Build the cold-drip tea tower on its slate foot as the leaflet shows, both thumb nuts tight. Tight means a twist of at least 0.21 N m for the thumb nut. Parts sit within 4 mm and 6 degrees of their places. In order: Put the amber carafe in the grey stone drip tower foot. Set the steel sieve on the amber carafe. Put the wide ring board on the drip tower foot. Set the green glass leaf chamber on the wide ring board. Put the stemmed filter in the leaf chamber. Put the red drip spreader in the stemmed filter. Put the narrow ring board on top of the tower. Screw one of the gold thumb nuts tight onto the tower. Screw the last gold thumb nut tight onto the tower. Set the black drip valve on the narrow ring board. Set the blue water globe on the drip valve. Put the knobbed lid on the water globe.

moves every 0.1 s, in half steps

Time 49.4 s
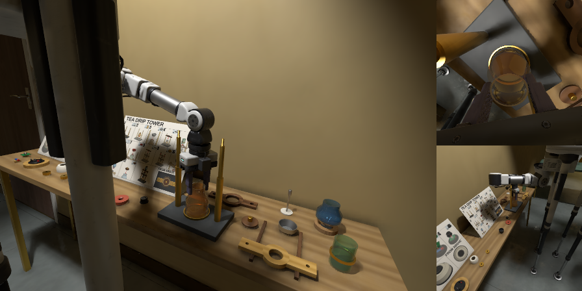C516 R490584398500600500581500558049e412499437

R500502500
R500504500
R500500500
hold
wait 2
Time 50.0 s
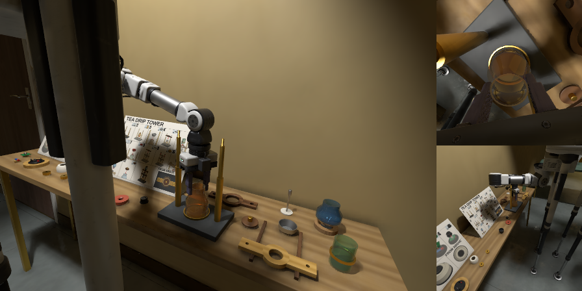C516 R489584398500600500581500558049e412500437

hold
hold
R500500500500500500519
hold
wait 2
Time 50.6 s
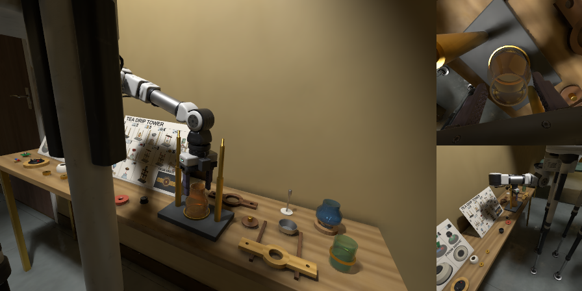C516 R489584398500600500581500558068e412500437

hold
hold
R500492500
R500484500
R500470500
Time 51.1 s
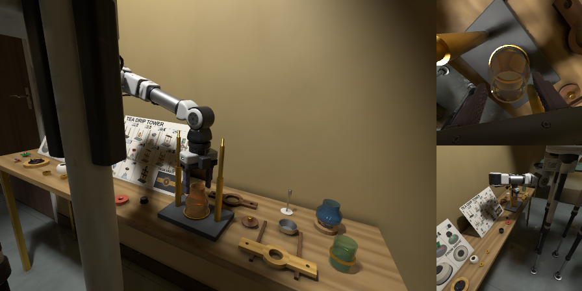C516 R490582398500600500581500558068e412499436

R498456500500500500504
R498440500
R500426500
R502414500
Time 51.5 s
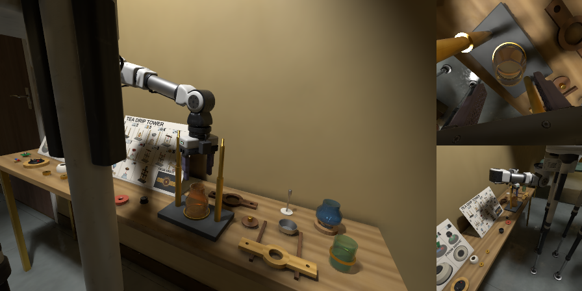C516 R489568398500600500581500558072e409492435

R500408500
R500404500
R498402502
R500402502
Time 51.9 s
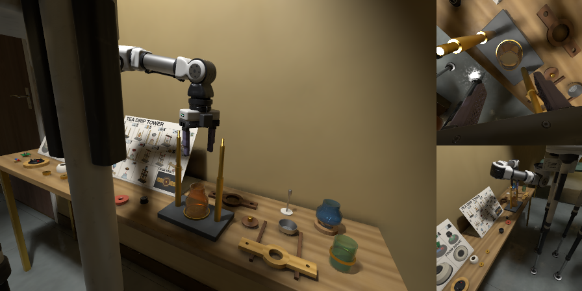C516 R489548398500600501581500558072e405482431

R504404502
R518408498
R536416493500500500504e540480505
R562442491e574492521
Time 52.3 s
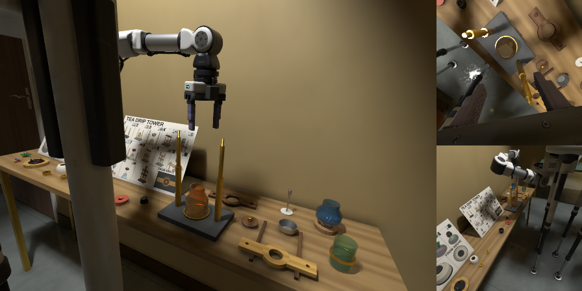C516 R494530398500600501581499558073e408476429

R584470488e605514532
R596490488
R596498486e608502514
R596498486
